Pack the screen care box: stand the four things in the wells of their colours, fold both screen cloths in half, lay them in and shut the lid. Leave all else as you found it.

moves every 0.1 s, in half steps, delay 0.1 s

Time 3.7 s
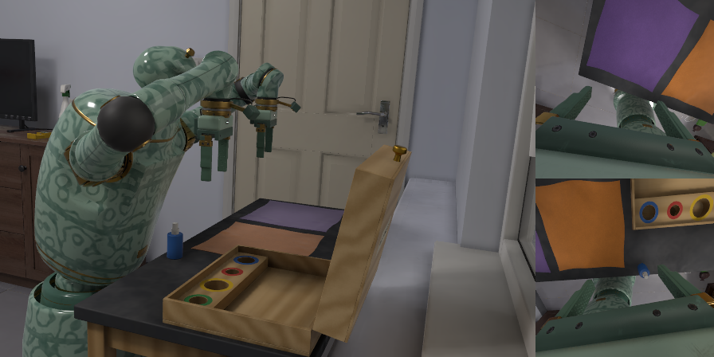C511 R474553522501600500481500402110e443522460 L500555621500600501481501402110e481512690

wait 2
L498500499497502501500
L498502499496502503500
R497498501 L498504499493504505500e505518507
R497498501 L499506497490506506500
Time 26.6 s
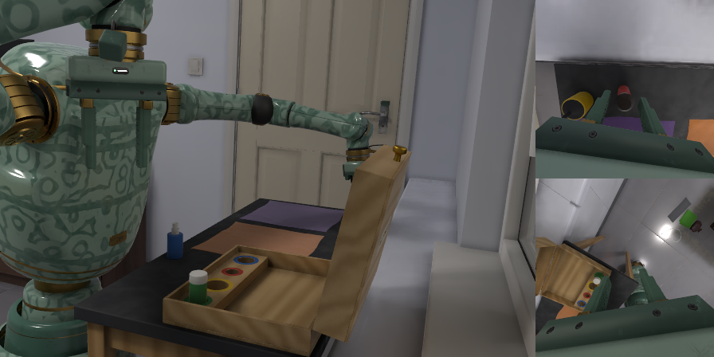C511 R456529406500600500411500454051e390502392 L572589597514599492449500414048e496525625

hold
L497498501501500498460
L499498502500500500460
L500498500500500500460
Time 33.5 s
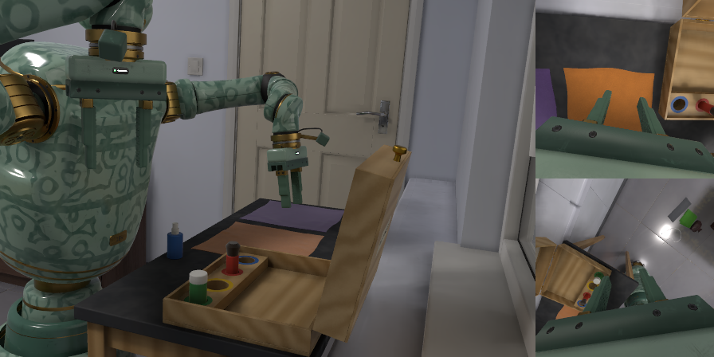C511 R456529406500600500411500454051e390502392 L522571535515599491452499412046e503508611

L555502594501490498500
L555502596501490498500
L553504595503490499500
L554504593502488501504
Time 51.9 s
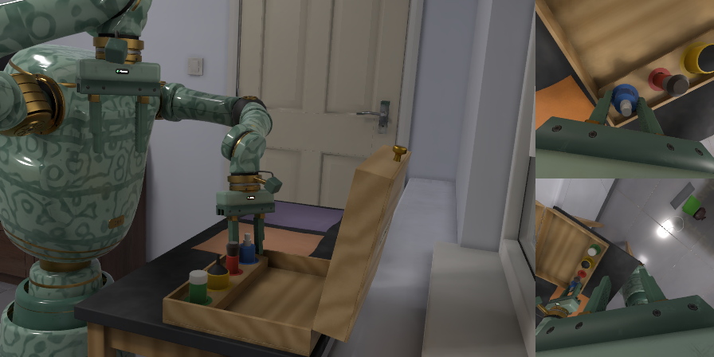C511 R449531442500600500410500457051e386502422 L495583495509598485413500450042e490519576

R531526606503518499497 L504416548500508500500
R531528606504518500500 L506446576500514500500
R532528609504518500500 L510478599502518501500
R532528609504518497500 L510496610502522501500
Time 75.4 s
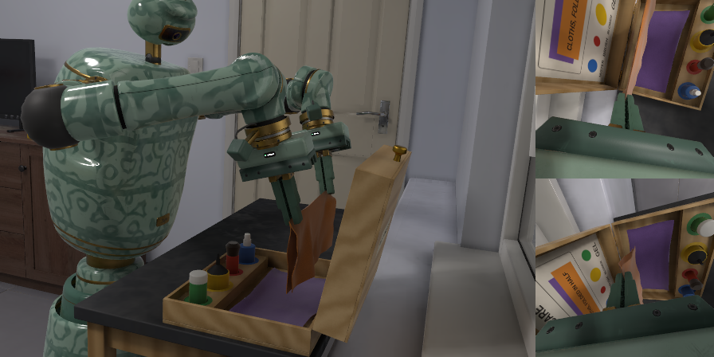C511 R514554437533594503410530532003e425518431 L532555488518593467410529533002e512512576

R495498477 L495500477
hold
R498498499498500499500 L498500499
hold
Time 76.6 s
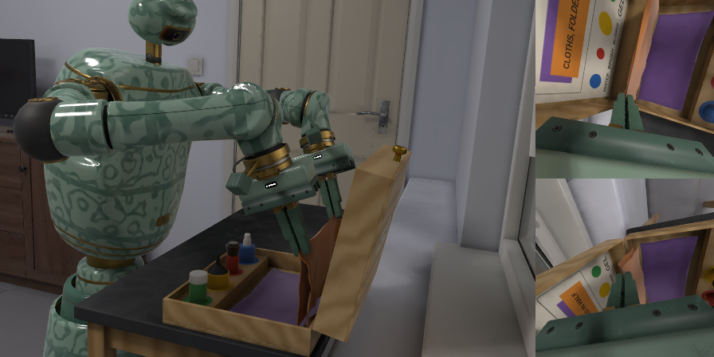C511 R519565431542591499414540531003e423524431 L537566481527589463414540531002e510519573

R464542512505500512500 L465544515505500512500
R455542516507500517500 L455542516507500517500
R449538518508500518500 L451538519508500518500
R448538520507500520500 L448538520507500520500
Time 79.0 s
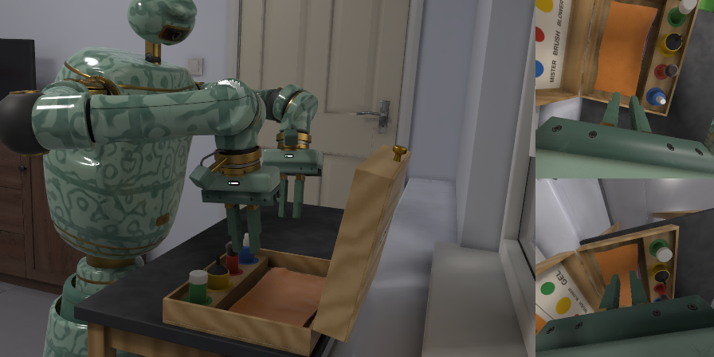C511 R497565438513599510406509534018e418520430 L515566489499596473406508533017e512517576

L500500500
hold
hold
R509482505491488495504 L498494540503500499500
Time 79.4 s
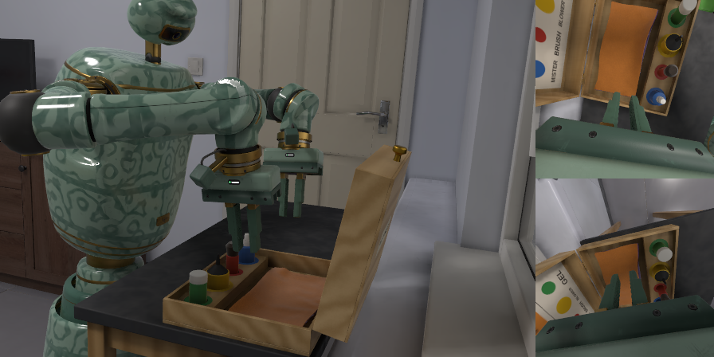C511 R497565438513599510406509534018e418520430 L515566489499596473406508533017e512517576

R520466509482476492507 L499488577507500499500
R527456513477470492500 L503486598509500500500
R526458510477470492504 L502486597511500501500
R526460507479470493500 L500488596512500500500
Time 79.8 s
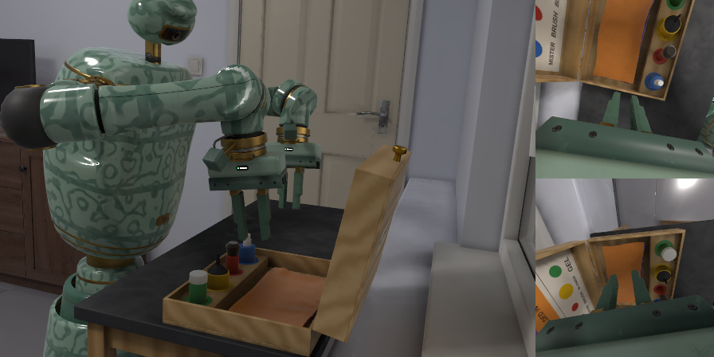C511 R501559440517599501403516516029e421517430 L515564503500597477406508533017e519513591

R526460510479470493503 L500488596512500500500
R526460510477470492500 L501486598512500500500
R526462510478472490504 L502486597512500502500
R526462507478472490500 L502486597513500501500
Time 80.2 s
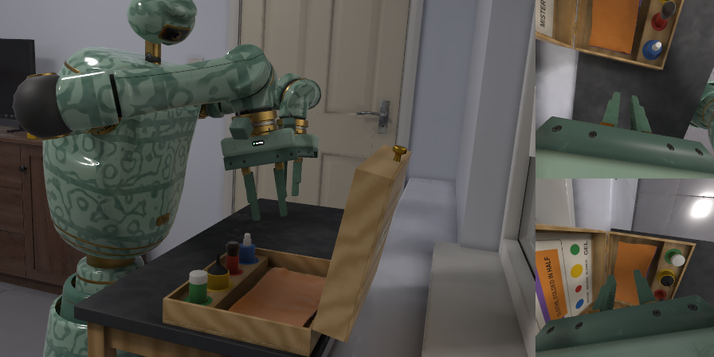C511 R507551442523597489403523492036e425513431 L516561523500599484406506534017e524509606

R527462508478470490504 L502488597512500500500
R527462508477470492500 L502488597512500500500
R526464510479470493503 L500488596511500501500
R526466507480472491500 L500486596511500501500
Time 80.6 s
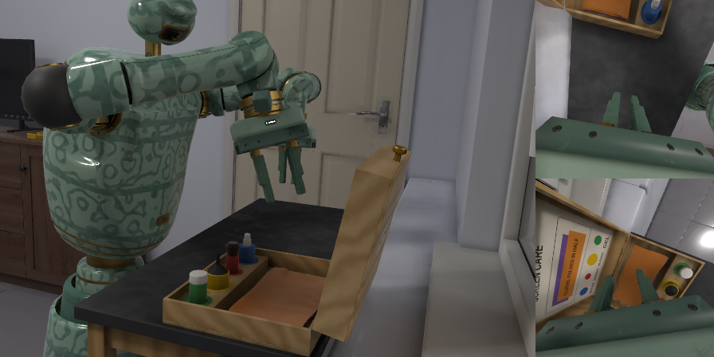C511 R513543443533592480409525468043e428509432 L516559543501600491406504534017e524505622

R526468507478472490504 L501486594512500500500
R526466507477470492500 L501488585512500500500
R527468508477470492503 L501490569509500500500
R528468506478472490500 L500494546506500501500
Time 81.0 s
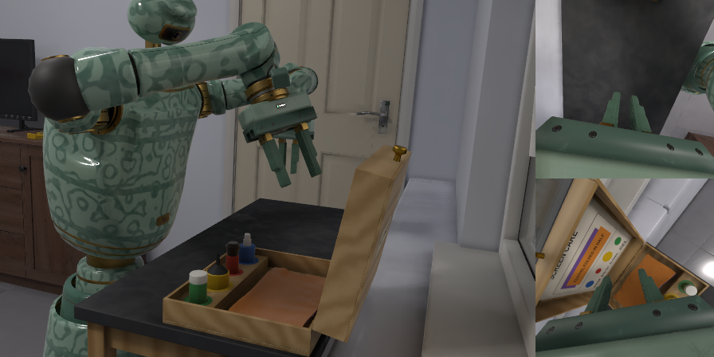C511 R518536445543586474420523445050e429507433 L516556561501600498406501534017e522502636

R530468507480472491500 L500496525
R536462509480470491500
R546454512478470490500 L498498504502500501500
R551452514478470490500
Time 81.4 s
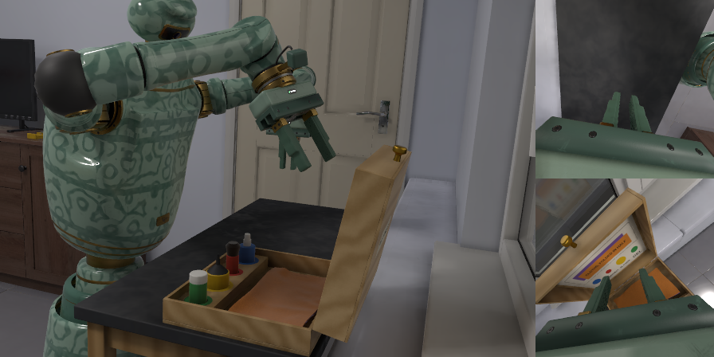C511 R527528447556578471437517424050e432505435 L516556565500600500406500534017e522501638

R552454513477472492500
R552458510477472492500 L500500500
R552462508478472490500
R546468507480472491500
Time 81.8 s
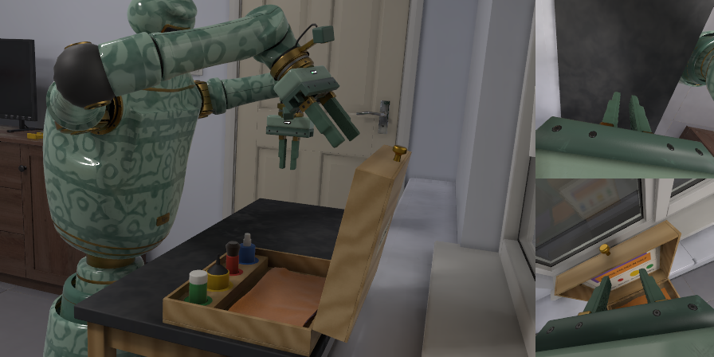C511 R537520449565571471452508412050e438502437 L516556565500600500406500534017e522501638

R540476506483476493500
R526484503489484494500
R512492502495492497500
R504496502
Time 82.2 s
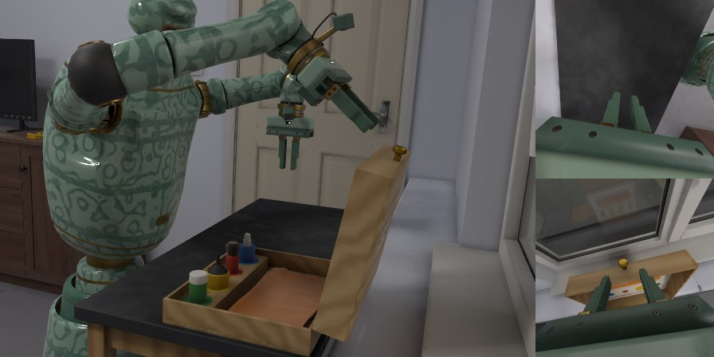C511 R544516450572565474466500406050e440502439 L516556565500600500406500534017e522501638

hold
R500500500499500497500
R498500499
R498500499500500500500
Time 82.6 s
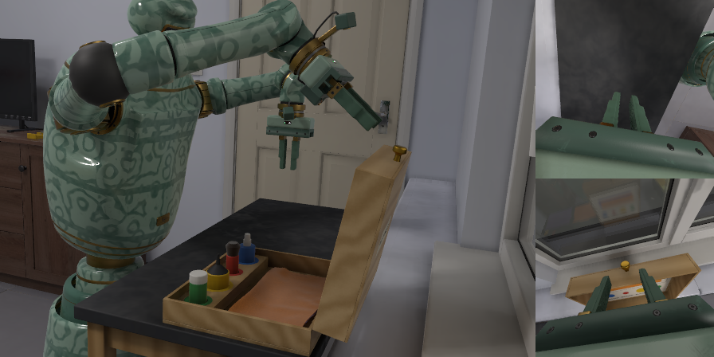C511 R545515451572564474467500406050e440503438 L516556565500600500406500534017e522501638

R497498501
hold
hold
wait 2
R498498499
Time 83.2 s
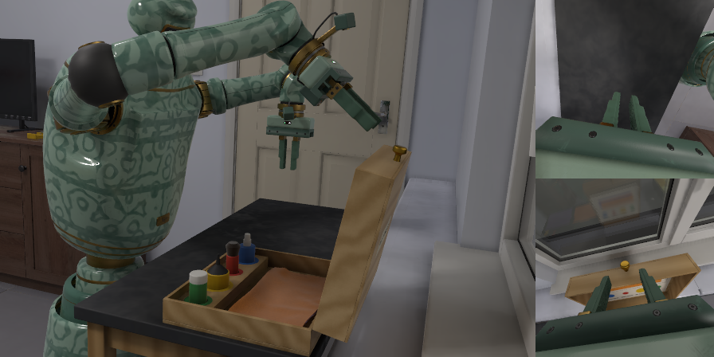C511 R544515450572564474467500406050e440502439 L516556565500600500406500534017e522501638

hold
hold
hold
R524524490
R550546480
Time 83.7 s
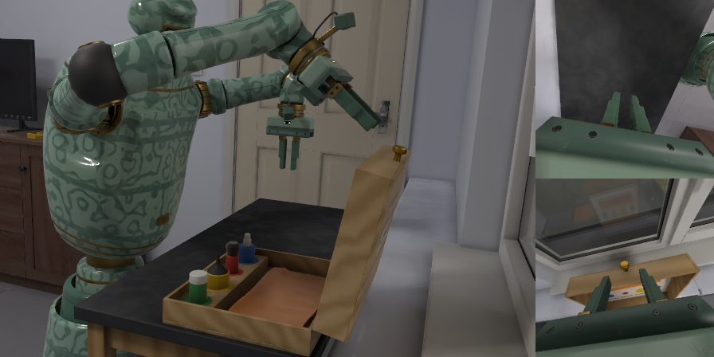C511 R546517450572564474467500406050e441503439 L516556565500600500406500534017e522501638

R558554477
R546542482
R524522493
R507506499
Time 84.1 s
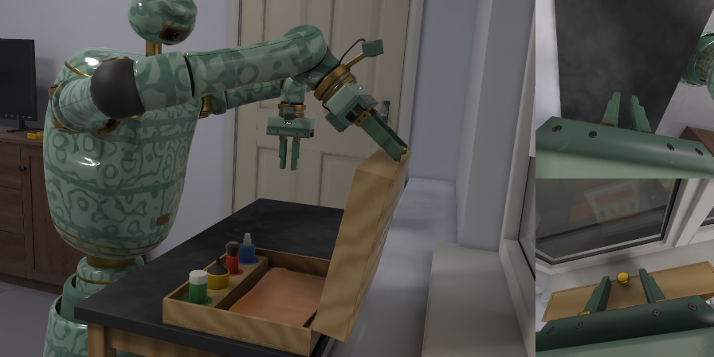C511 R556526446572565475467500406050e447508442 L516556565500600500406500534017e522501638

R500498500
R498498499500500500468
hold
hold
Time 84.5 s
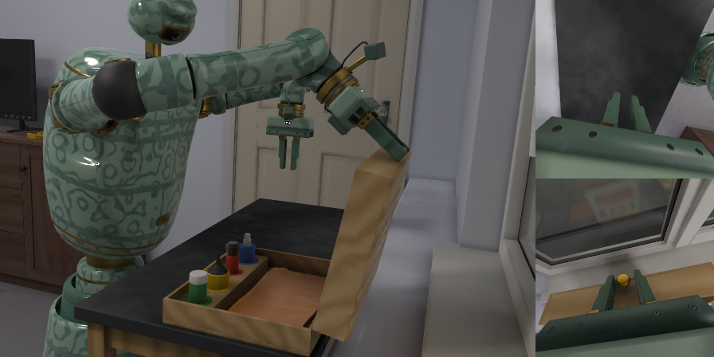C511 R556526446572565475467500406022e448508442 L516556565500600500406500534017e522501638

hold
R495496502
R477492508501500503495
R455486516502500505500
R431484526504500509500
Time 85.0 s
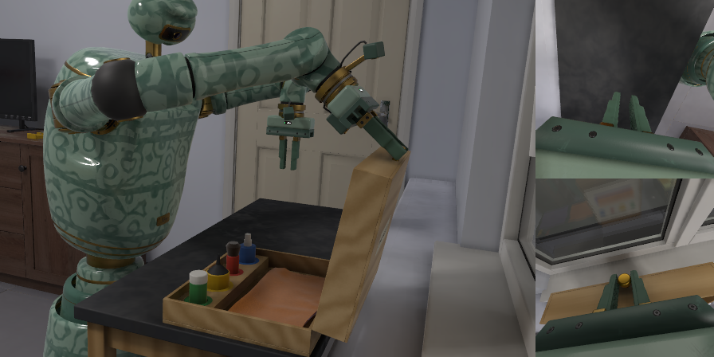C511 R553525447571566475467500406022e445506440 L517556565500600500406500534017e522501638

R415484531507500513500
R403492536507500516500
R396498539507500517500
R394508540507500517500
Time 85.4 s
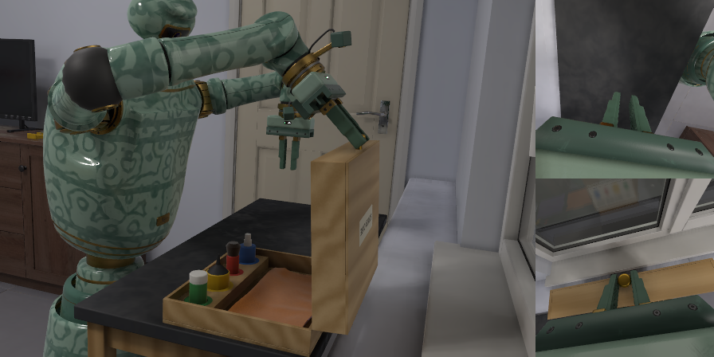C511 R532523454564573477467500406022e434503436 L516556565500600500406500534017e522501638

R394516540507500517500
R396526539507500517500
R399534538508500518500
R401542539508500518500
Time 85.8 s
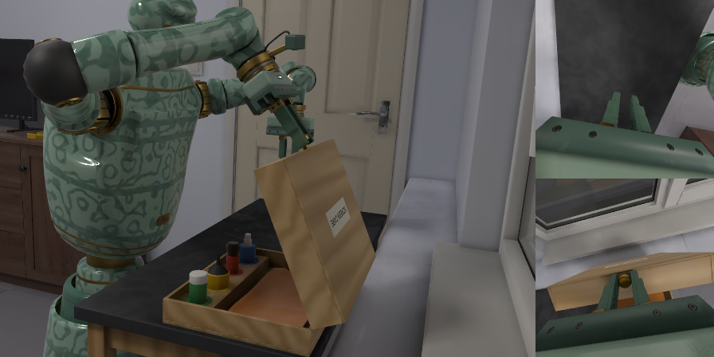C511 R511529462555581480466500406022e423503432 L516556565500600500406500534017e522501638

R406550538507500517500
R410558535506498519500
R415566535508498523500
R421574532509500525500
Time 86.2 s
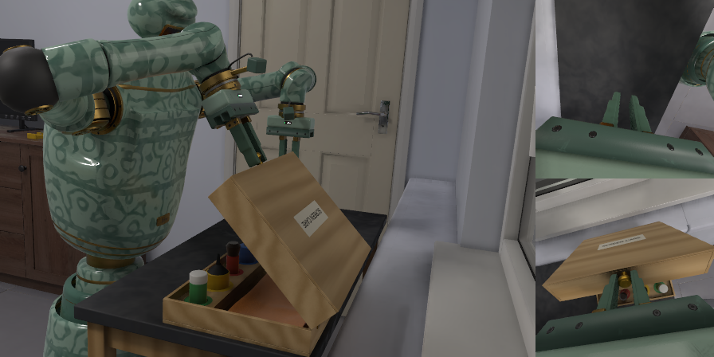C511 R493541468544588484467500406022e414507430 L516556565500600500406500534017e522501638

R426580530511500529500
R434588528511500529500
R441590525511500529500
R453588520511500529500
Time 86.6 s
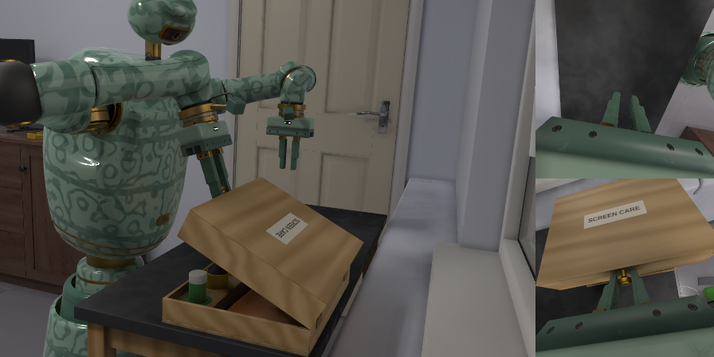C511 R481557472528595490466500406022e412513429 L516556565500600500406500534017e522501638

R461582517510500528500
R473570512510500524500
R479558509507500520500
R485540506506500515500
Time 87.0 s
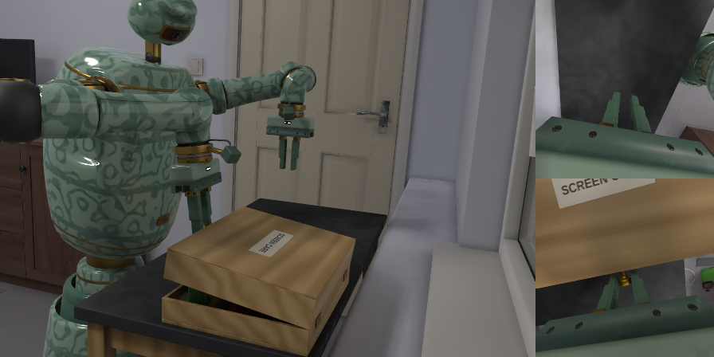C511 R474576475509600497466500406022e414518429 L516556565500600500406500534017e522501638

R490526506503498511500
R494512503
R496504503501500503500
R496498503
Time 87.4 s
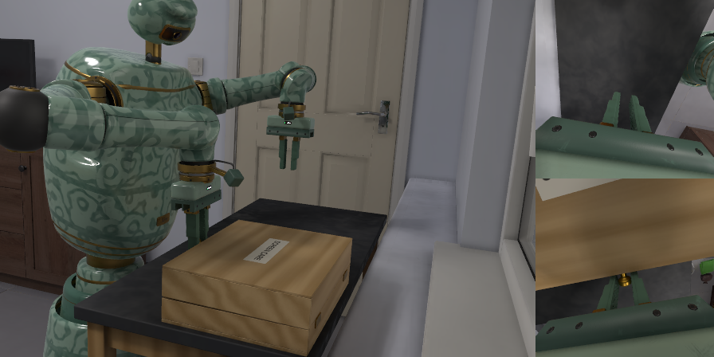C511 R473580475504600499467500406022e415519429 L516556565500600500406500534017e522501638

hold
R496498503500500500518
hold
hold
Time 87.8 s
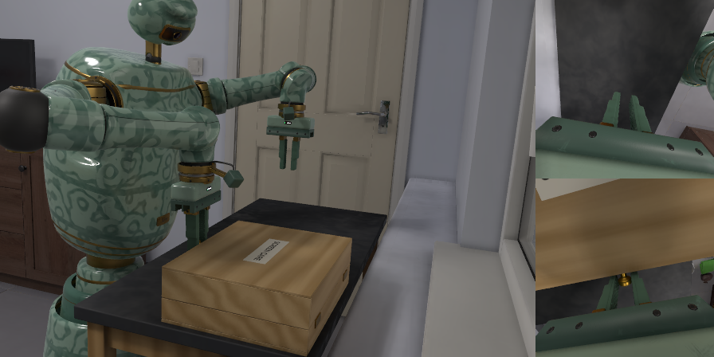C511 R473580476504600499467500406040e415519429 L516556565500600500406500534017e522501638

hold
R500492500
R492456502
R483418507
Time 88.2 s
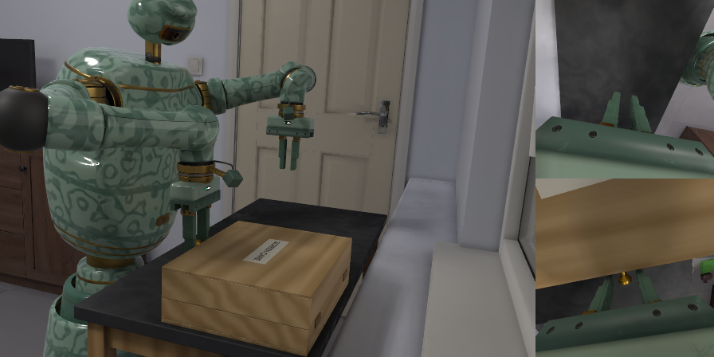C511 R472578476504600499467500406040e414518429 L516556565500600500406500534017e522501638

R479398509
R479400509
R483418507
R488442505
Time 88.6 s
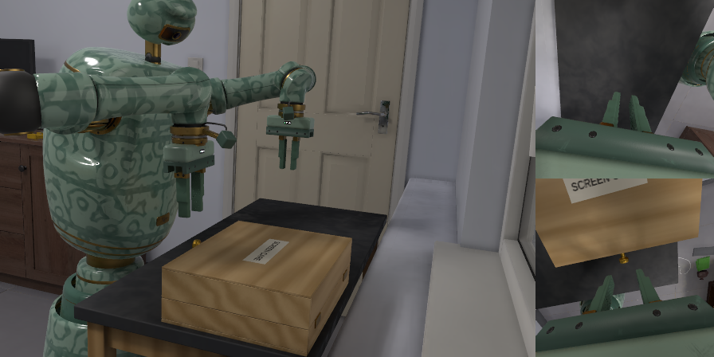C511 R468557477505600499467500406040e412511429 L516556565500600500406500534017e522501638

R494466503
R497482501
hold
hold
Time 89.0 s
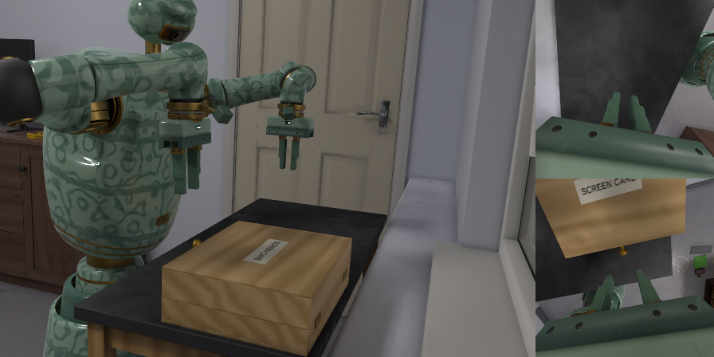C511 R467552478504600499467500406040e412509430 L516556565500600500406500534017e522501638

hold
hold
hold
hold
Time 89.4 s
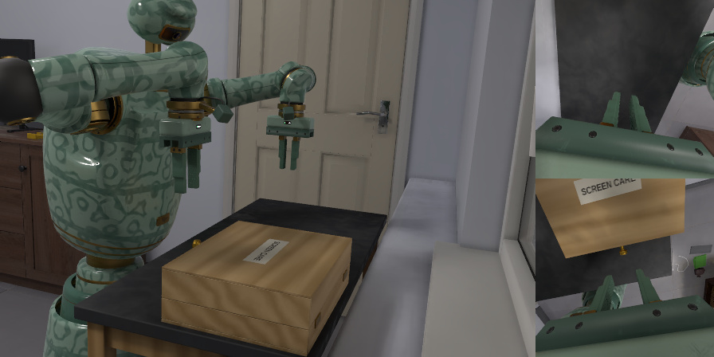C511 R467552478504600499467500406040e412509430 L516556565500600500406500534017e522501638

hold
hold
hold
hold
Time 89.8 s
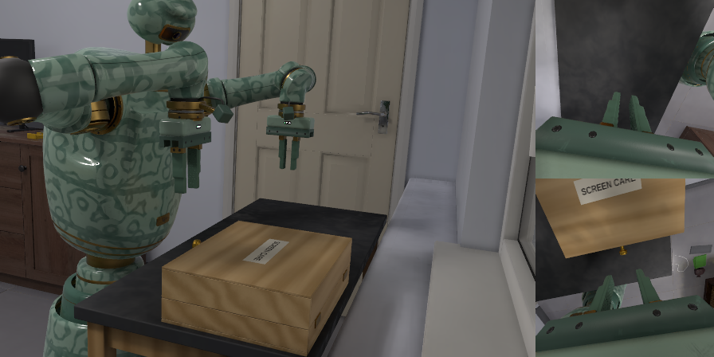C511 R467552478504600499467500406040e412509430 L516556565500600500406500534017e522501638

done
